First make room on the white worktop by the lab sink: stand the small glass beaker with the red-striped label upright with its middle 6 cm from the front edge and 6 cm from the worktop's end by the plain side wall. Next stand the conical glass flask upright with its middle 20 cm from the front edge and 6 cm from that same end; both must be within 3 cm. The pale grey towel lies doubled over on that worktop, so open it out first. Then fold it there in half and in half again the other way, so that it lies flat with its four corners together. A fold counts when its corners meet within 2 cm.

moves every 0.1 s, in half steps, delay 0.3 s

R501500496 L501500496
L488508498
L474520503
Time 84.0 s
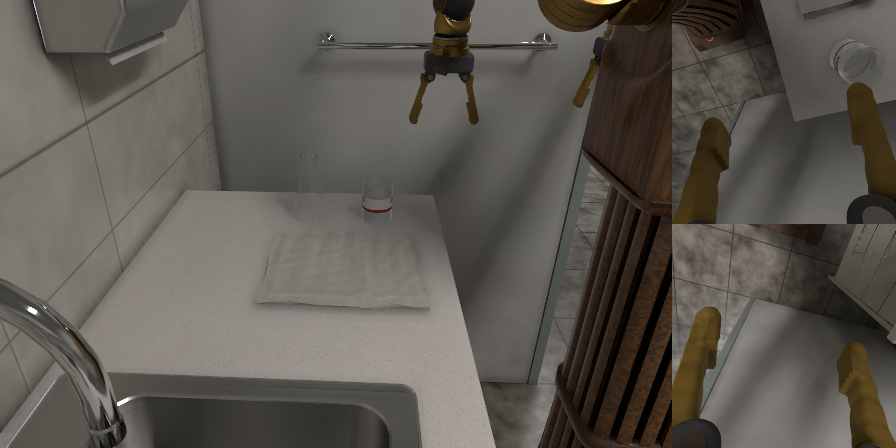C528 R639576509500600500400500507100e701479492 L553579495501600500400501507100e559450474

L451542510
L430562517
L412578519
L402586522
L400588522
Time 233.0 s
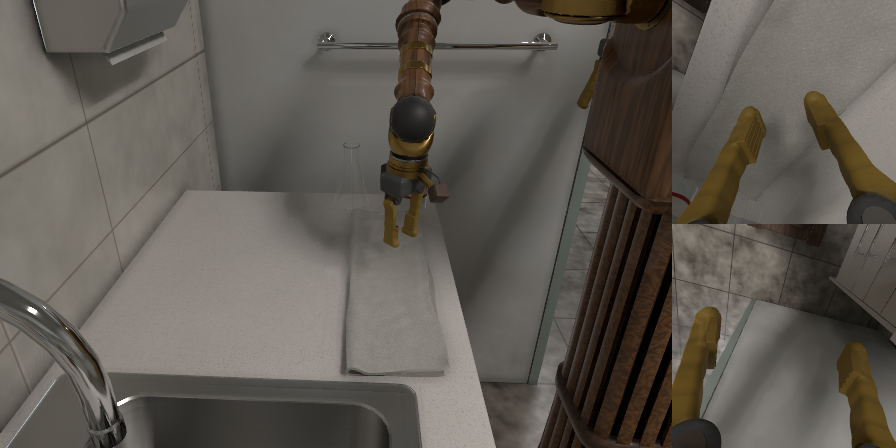C528 R641576509500600499400500507100e702479493 L528618448497600503427500432036e543514499

L512502382500550500500
L512504382500550500500
L512504382502550500500
L512504382502550500500
L514510387500550500500
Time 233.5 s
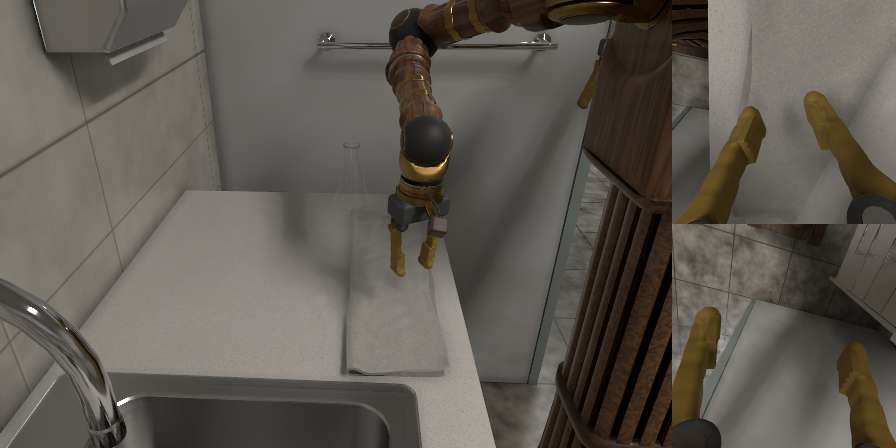C528 R641576509500600499400500507100e702479493 L530619425498600504408500462036e535537489

L517516393500546498500
L522528403500538498500
L523536412500528498500
L525540426498518498500
L523538443498512498500
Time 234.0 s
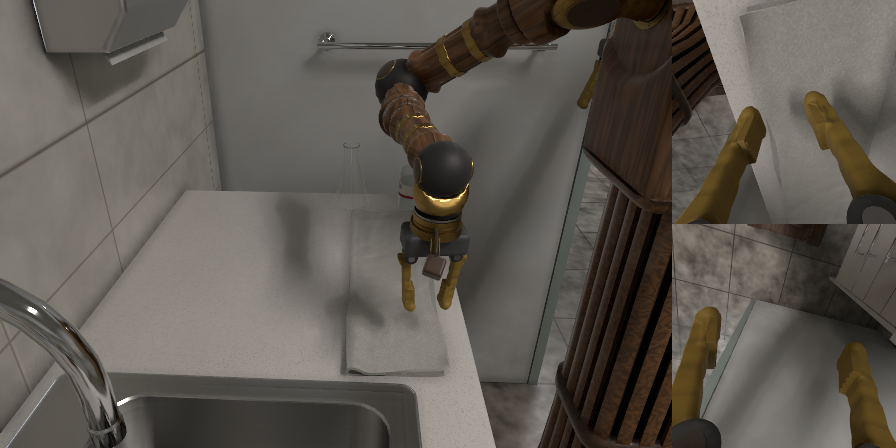C528 R641576509500600499400500507100e702479493 L532620403499600506400499495036e528556470

L517528462
hold
hold
hold
hold
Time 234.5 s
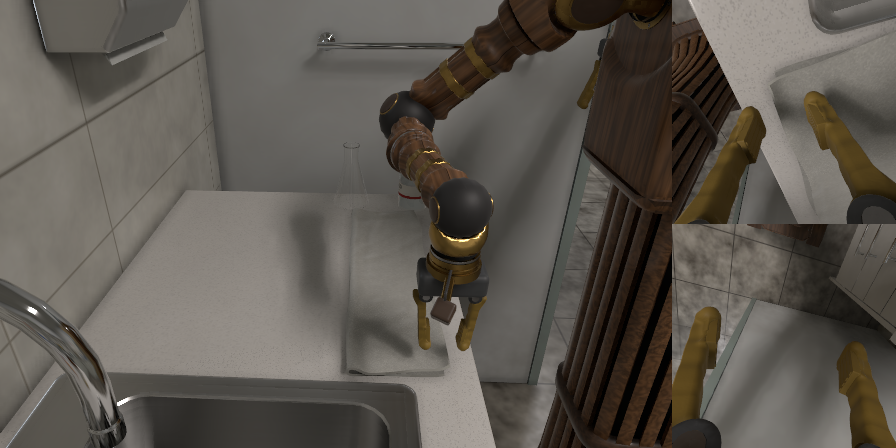C528 R641576509500600499400500507100e702479493 L536627391501600506400500507036e529566457

hold
hold
L501504496
hold
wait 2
L501520496
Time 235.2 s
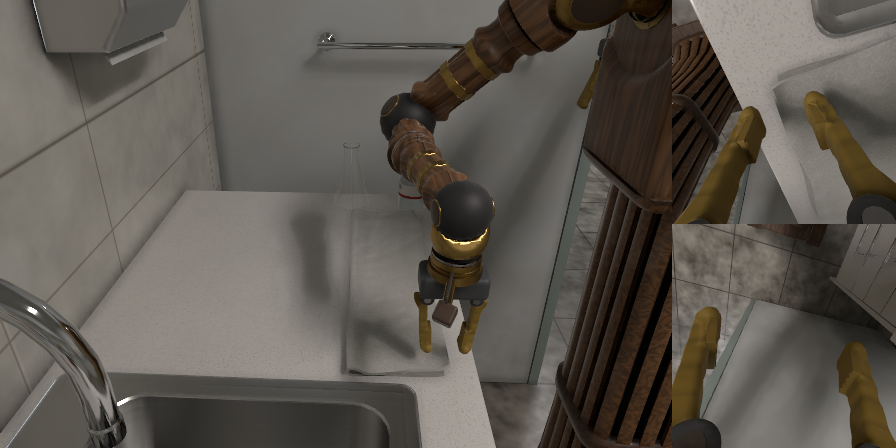C528 R641576509500600499400500507100e702479493 L536628390501600505400500507036e529567456

L502536498
L502542498
L500538498
L496526497
L492516497500500500488
L488508498
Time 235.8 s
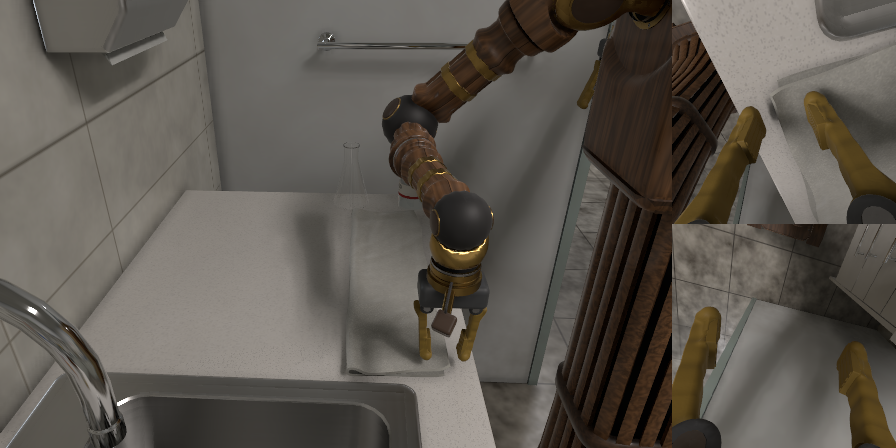C528 R641576509500600499400500507100e702479493 L536632390501600506400500507036e530568456

L486504498500500500483
L486504498
L488504498500502498493
L490504497500500500493
L494504497500500500500
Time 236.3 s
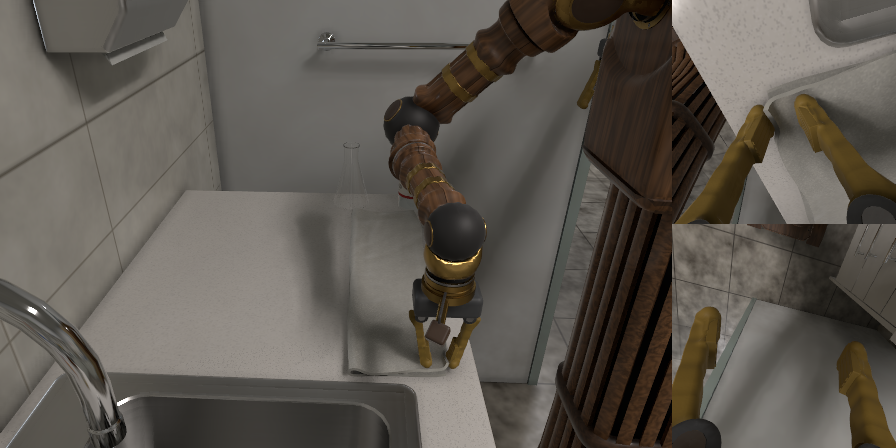C528 R641576509500600499400500507100e702479493 L535635390501600506400500507015e531568456

hold
L498502496
L494494497
L492486497
L489478495
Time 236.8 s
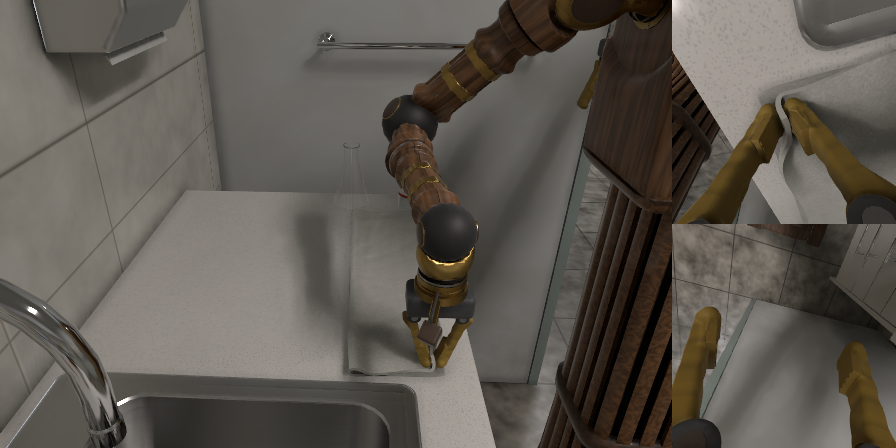C528 R641576509500600499400500507100e702479493 L533635391501600505400500507004e530568456

L491478495500500498495
L493484495
hold
L500498496
hold
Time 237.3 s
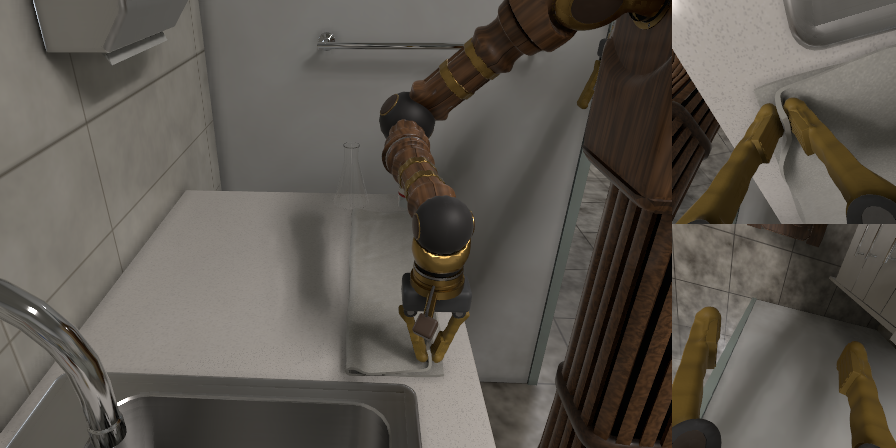C528 R641576509500600499400500507100e702479493 L531632391501600505400500507004e529566457

hold
hold
hold
hold
L490490497
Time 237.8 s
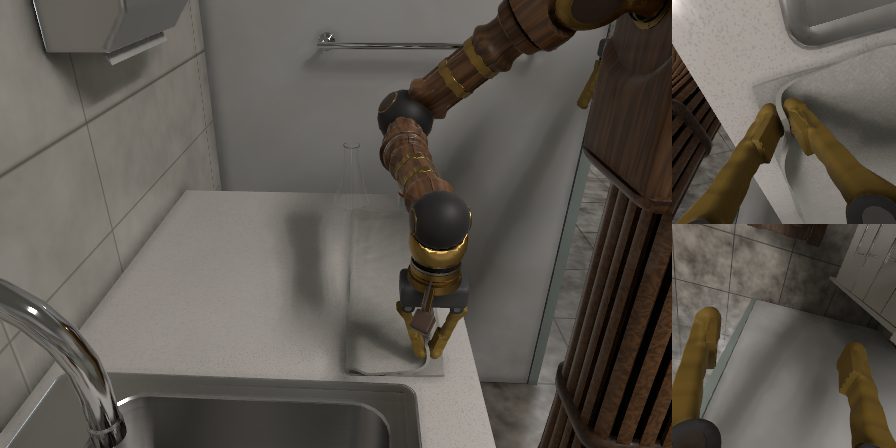C528 R641576509500600499400500507100e702479493 L530631391501600505400501507002e528566457

L479478497e502482534
L469466496
L467462494502500500500
L465462490
L467468490
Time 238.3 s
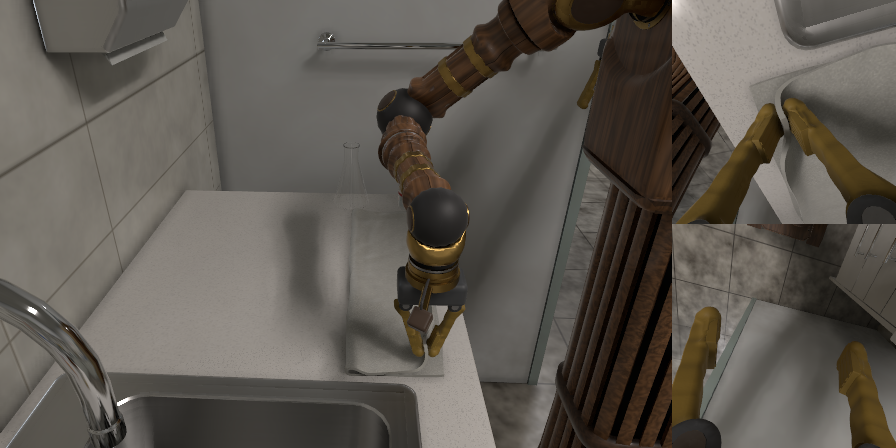C528 R641576509500600499400500507100e702479493 L529629391501600505400501507002e528565457

L476484487
L488498487500500500500
L504514487
L515522488
L517520490
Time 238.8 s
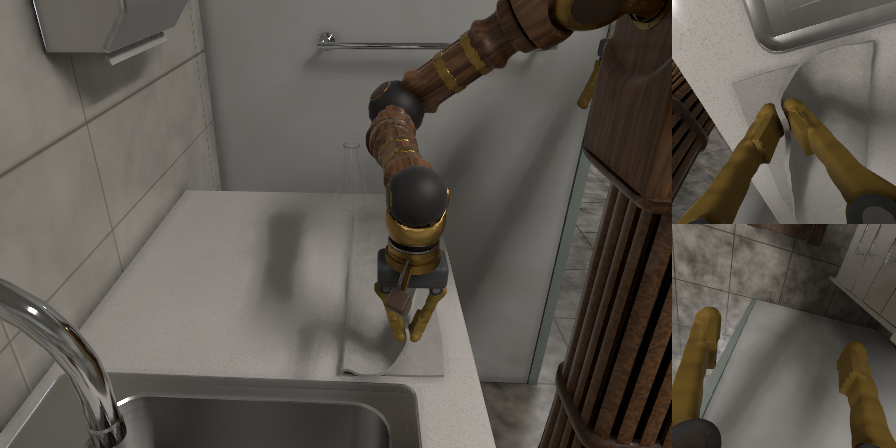C528 R641576509500600499400500507100e702479493 L522622390501600506400501507002e524562456

hold
hold
L501502496
hold
hold
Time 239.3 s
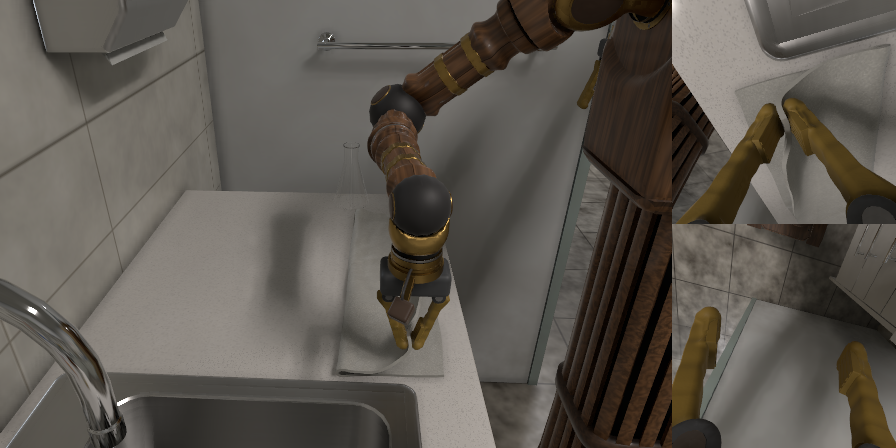C528 R641576509500600499400500507100e702479493 L524625389501600506400500507002e525563455

L509514495
L517524494
L523534491
L523534491
L521532491
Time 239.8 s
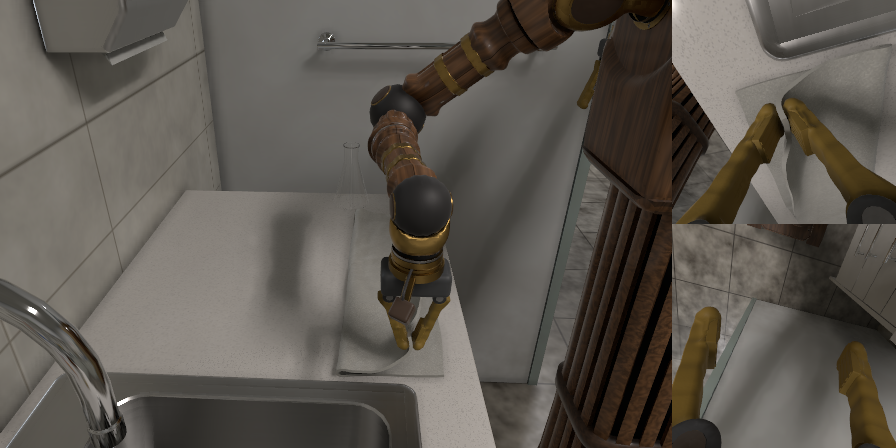C528 R641576509500600499400500507100e702479493 L524625389501600506400501507002e525563455

L517530494
L515526494
L513524494
L509518495
hold
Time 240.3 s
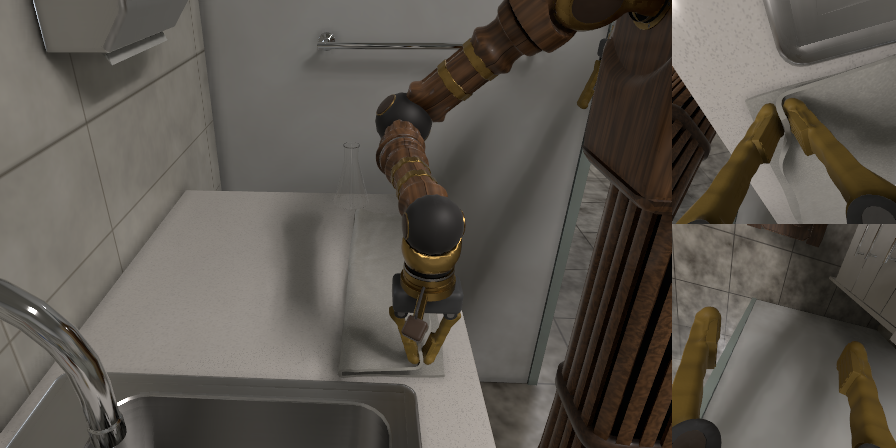C528 R641576509500600499400500507100e702479493 L528632388501600506400501507002e527567454

hold
hold
hold
L503502496500500500512
L507500495500500500524
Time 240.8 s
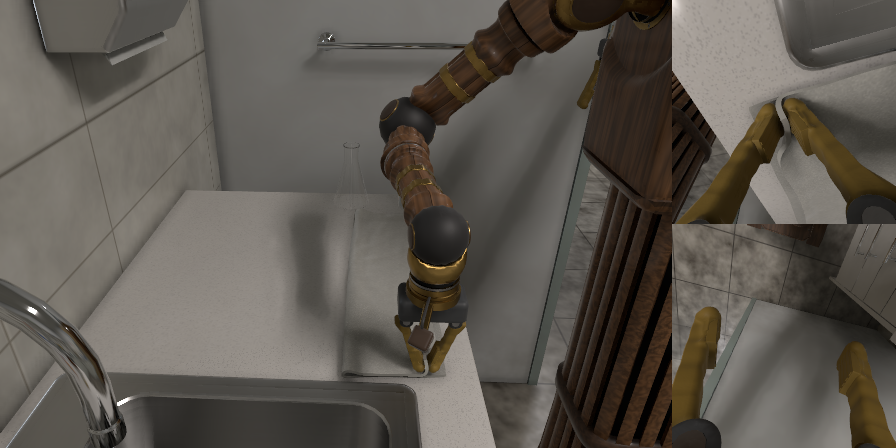C528 R641576509500600499400500507100e702479493 L530635388501600506400501507002e529568453

L513498494
L515496494500500500512
L517492494
L520486496500500500506
L518474498
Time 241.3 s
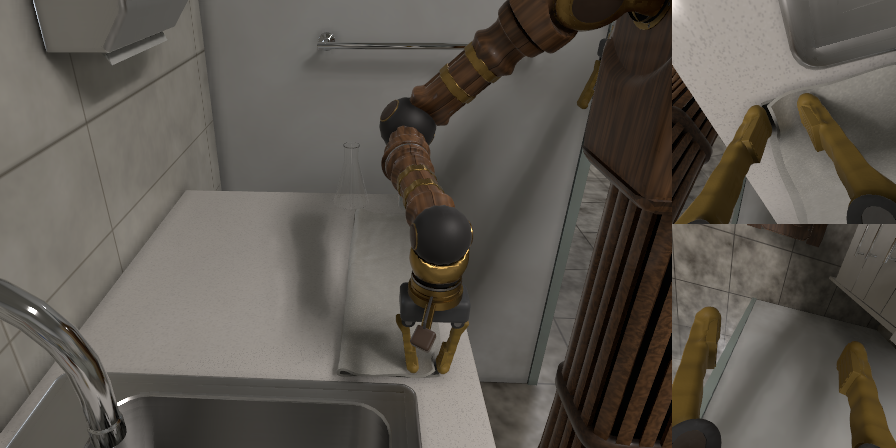C528 R641576509500600499400500507100e702479493 L530634387501600505400501507026e529568453

L516462502
L507450511
L498442520
L493444525
L493454523
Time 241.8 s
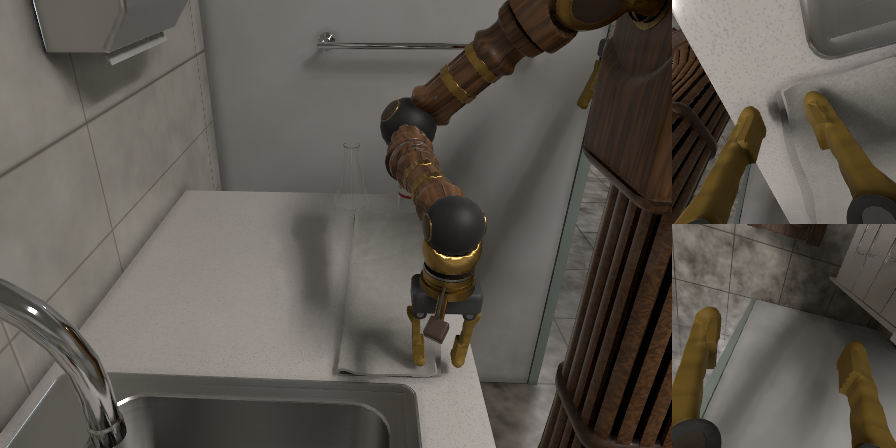C528 R641576509500600499400500507100e702479493 L534630388501600505400500507036e529568454

L496470513
L497486504
hold
hold
hold
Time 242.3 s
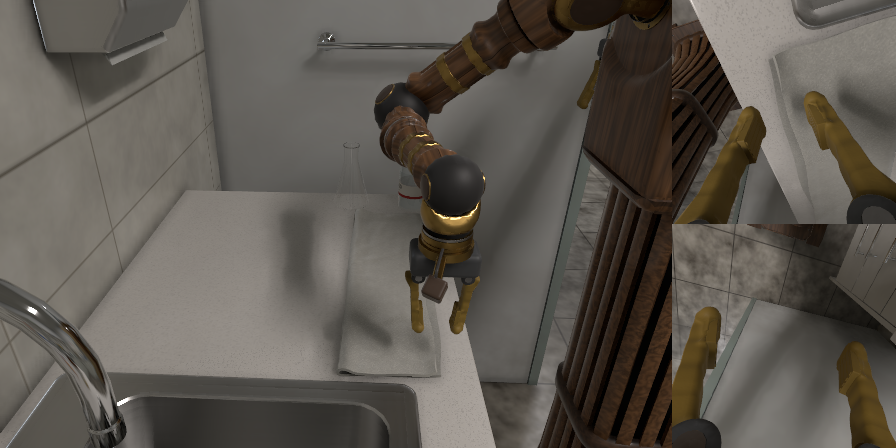C528 R641576509500600500400500507100e702479493 L533620392501600505400500507036e527563459

L496502513500492500503
L486504532500484500500
L473504560500472500500
L464504581502462500500
L462504597502454502500
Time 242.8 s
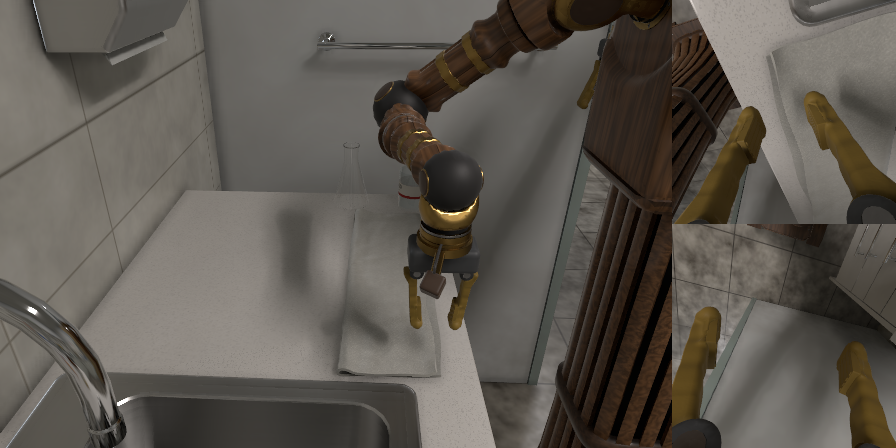C528 R641576509500600500400500507100e702479493 L533619393501600505400500507038e526562460

L462506603500452502500e548410623
L469504607500450502500e559408622
L475504608500450502500
L485502609499450504500
L491502608499450504500
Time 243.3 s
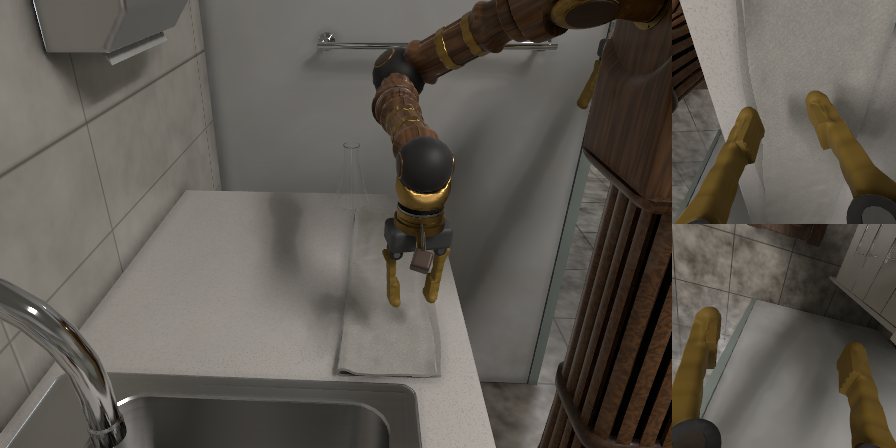C528 R641576509500600500400500507100e702479493 L526620410499600505402500481039e528550475

L497502609499450504500
L501502609499450504500
L503500608499452504500e581390569
L505500608498452502500
L506500610498452502500
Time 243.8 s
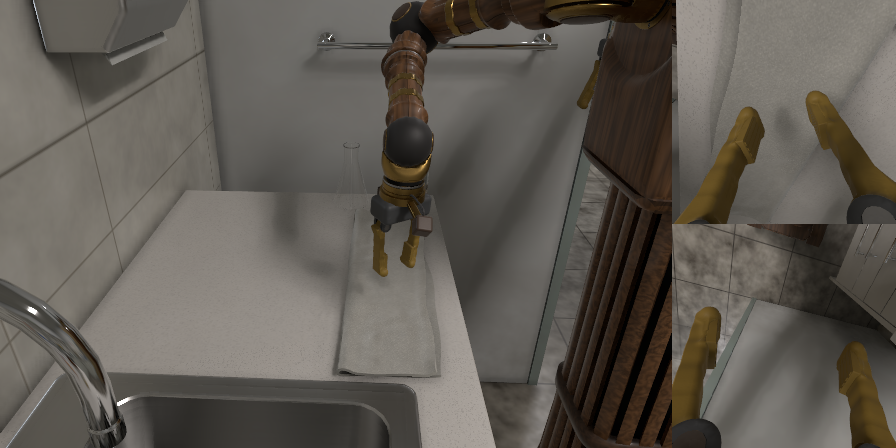C528 R641576509500600500400500507100e702479493 L523620432495600503415498448039e537533492

L506502610498450502500
L508504610496450502500
L509506608496450502500
L512508613496454502500
L515510619496458502500
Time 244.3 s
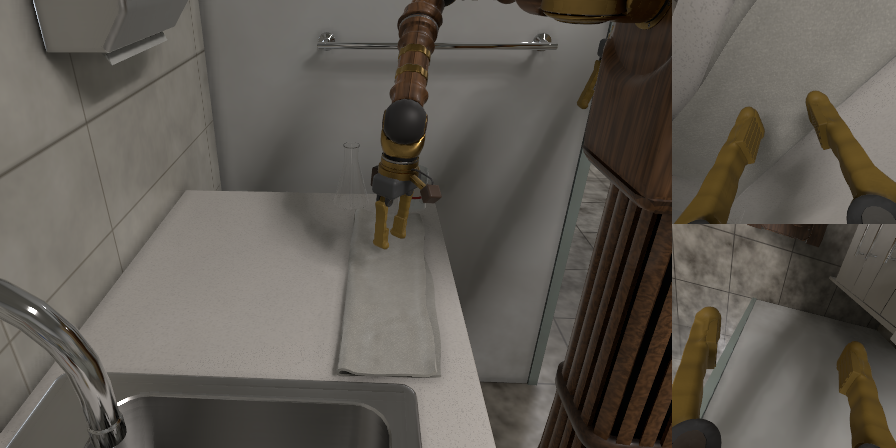C528 R641576509500600499400500507100e702479493 L523621455493600499438495422039e546513501

L519514625496460502500
L522514626496460502500
L523516622498460500500
L522514616498462500500
L520512594498468500500
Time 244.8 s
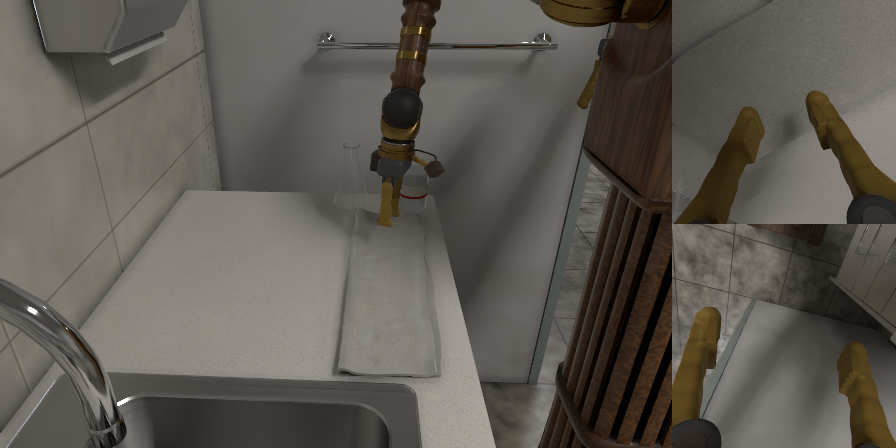C528 R641576509500600500400500507100e702479493 L525623480492599494466491406039e547497499

L515508571498478500500e470524488
L511504539500486500500
L506502515500494500500
hold
hold
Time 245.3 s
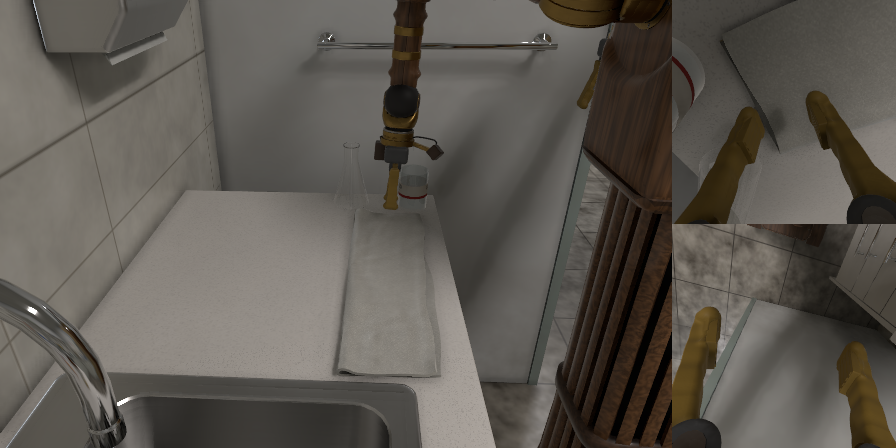C528 R641576509500600499400500507100e702479493 L529625502493599489490489401039e540495495

hold
L496516497501500496500
L492532499501500490500
L488542499501500488500
L488540501501500490500
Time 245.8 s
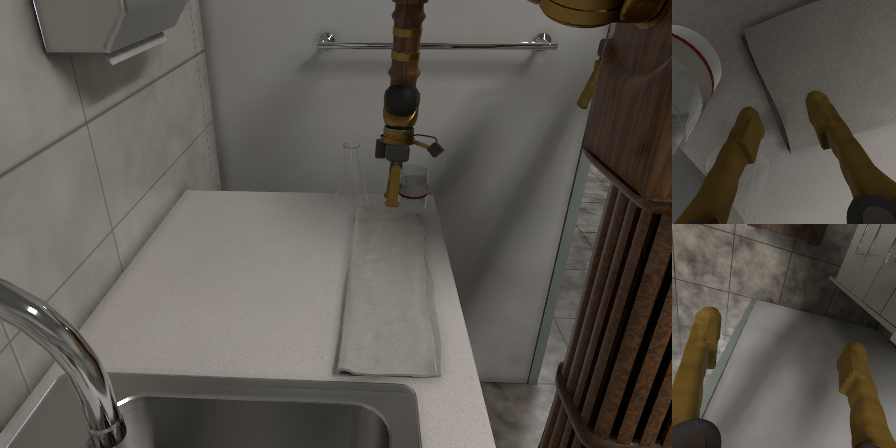C528 R641576509500600499400500507100e702479493 L530626505494599489493489401039e539496494

L492534499501500494500
L498528498
L499520492
L501510488500500500488
L500504482
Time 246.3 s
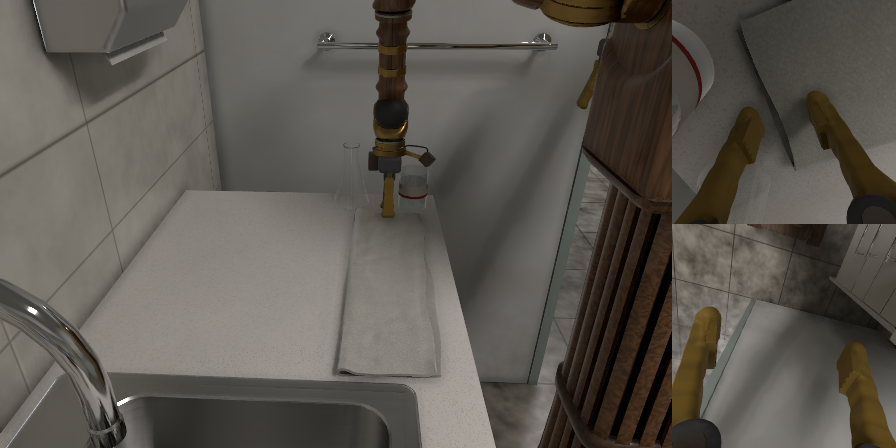C528 R641576509500600500400500507100e702479493 L528633506500599489493489401039e530504490

L500502480500500500477
L500502482
L500502482502500500492
L500502484500500500493
L499502488
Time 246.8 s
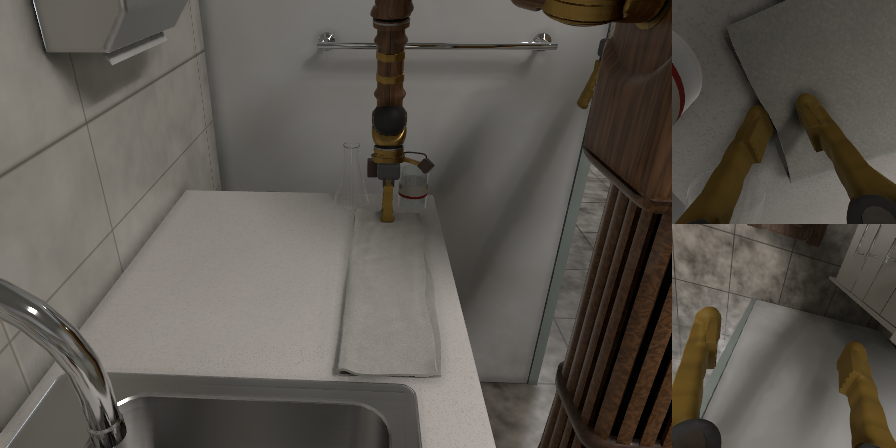C528 R641576509500600500400500507100e702479493 L528636504501599489493489401016e529507489

L499504488
L499502488
L500492484504500500500
L500480480508500501500
L499470478512500501500
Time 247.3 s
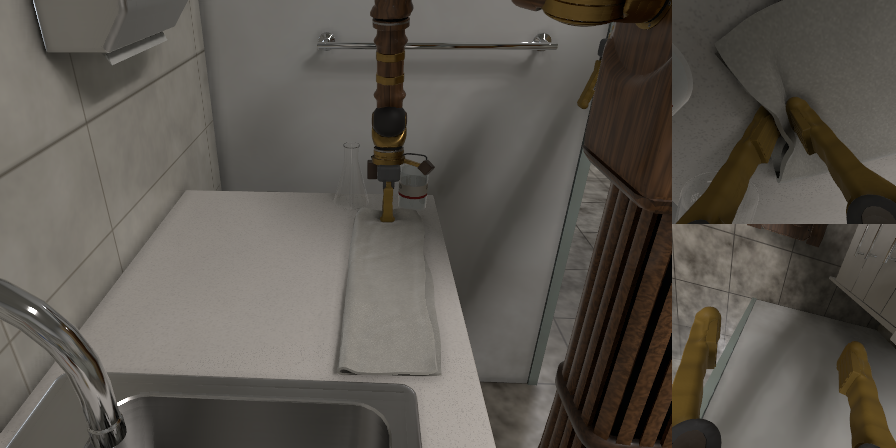C528 R641576509500600499400500507100e702479493 L528636502501599489493489401007e529506489

L499460478514502500500
L499452474516502500500
L498448470518502500500
L498450470518500498500
L499458474516500498500
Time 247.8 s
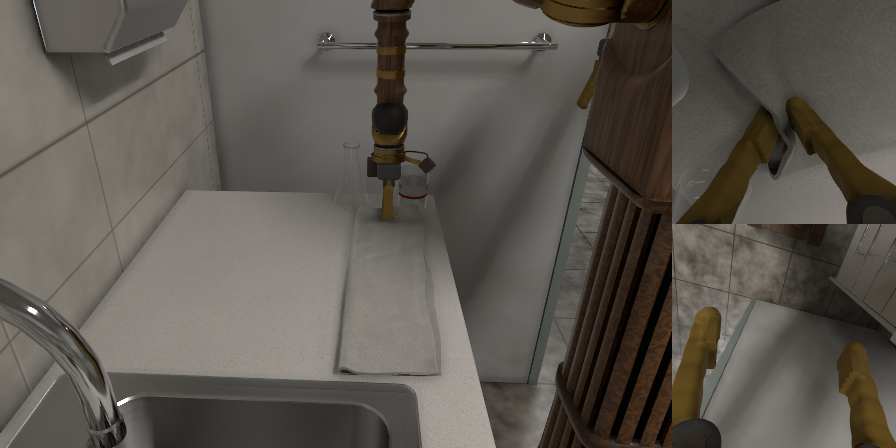C528 R641576509500600499400500507100e702479493 L527632499501600495493495400007e530501489

L500472482512500499500
L501486488
hold
hold
hold
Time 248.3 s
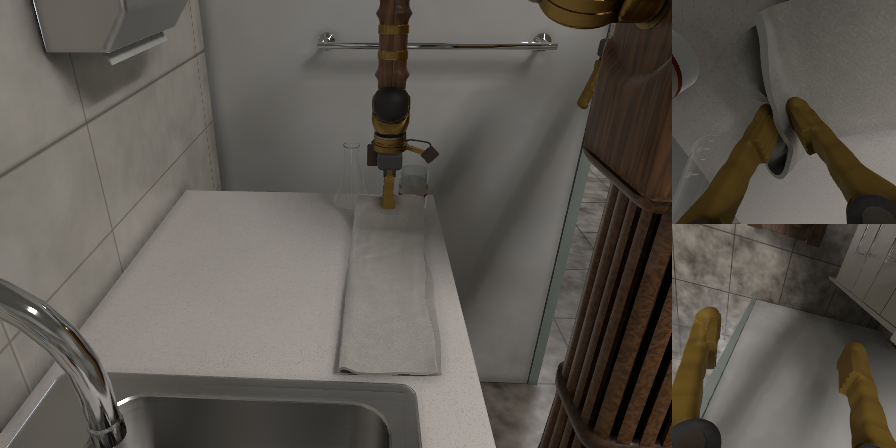C528 R641576509500600499400500507100e702479493 L527623495502600506493506400007e530492487

hold
hold
L501498496
hold
hold
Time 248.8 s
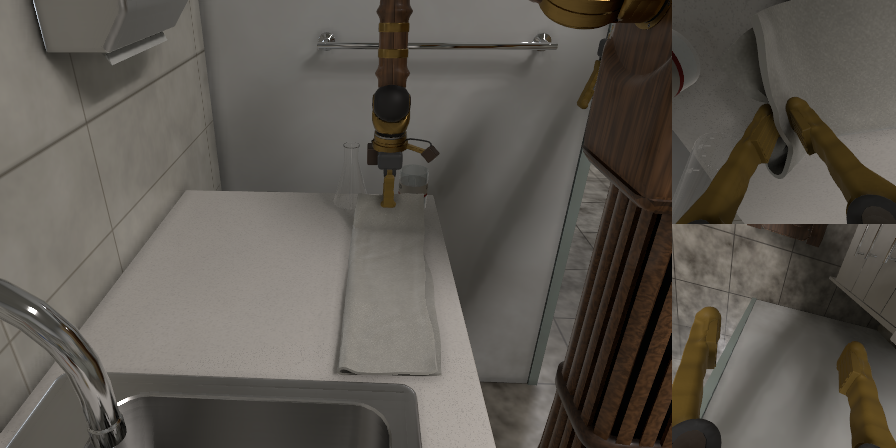C528 R641576509500600499400500507100e702479493 L527622495502600507493507401007e531492487

L501498496
hold
hold
L502510502492500501500
L501522508484500502500
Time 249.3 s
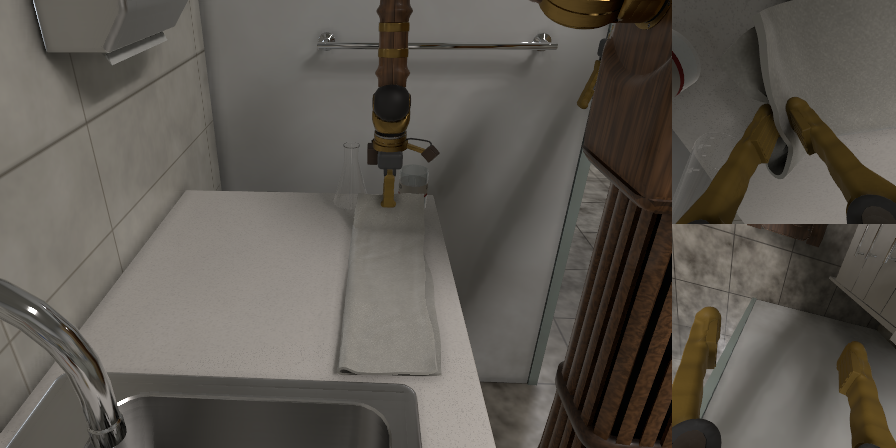C528 R641576509500600499400500507100e702479493 L527622495502600507493507401007e531492487

L502536514476500501500
L502540518474500501500
L502538518474500501500e488560503
L502530514478500503513e493558505
L501518510484500502500
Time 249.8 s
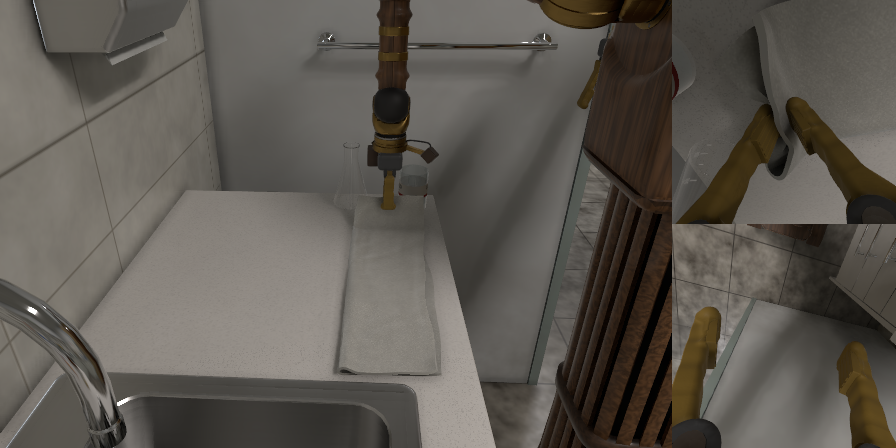C528 R641576509500600500400500507100e702479493 L527625496501600500493500400007e530494488

L501506510490500501528
L501496512
L500488516
L500480518498500500500
L498476518496500500500
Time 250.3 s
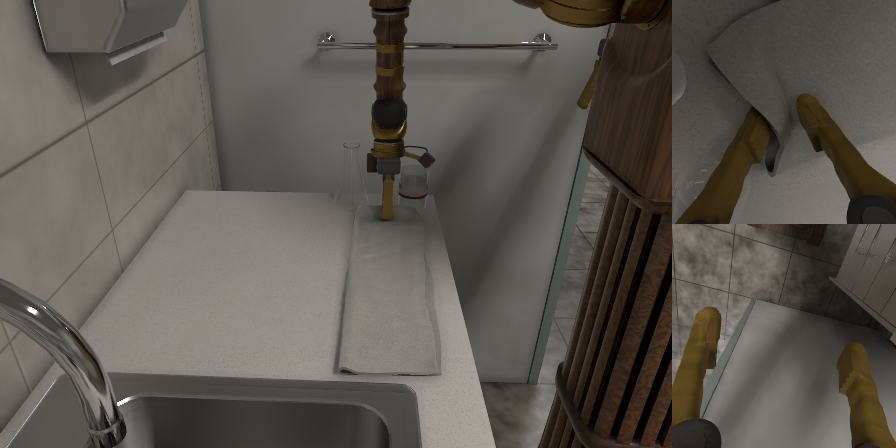C528 R641576509500600500400500507100e702479493 L527631500501599485493485401030e528502488

L498474518494500501500
L496476517
L497482510
hold
hold
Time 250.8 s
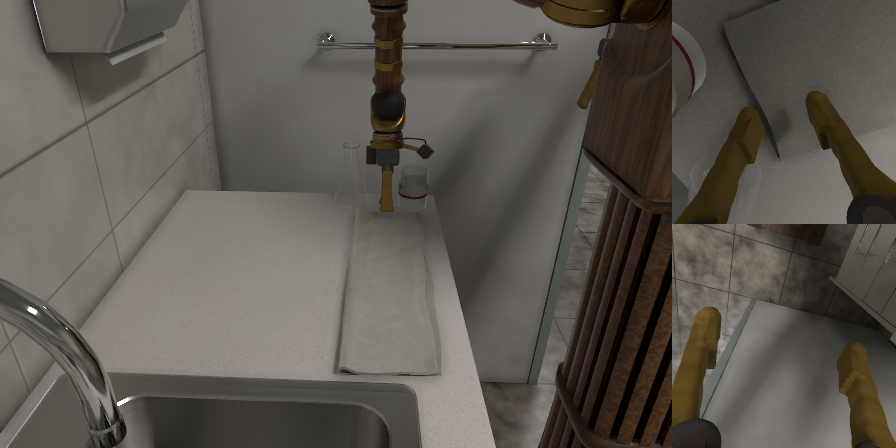C528 R641576509500600499400500507100e702479493 L527628504501599483493483402039e527501487

hold
hold
hold
hold
hold
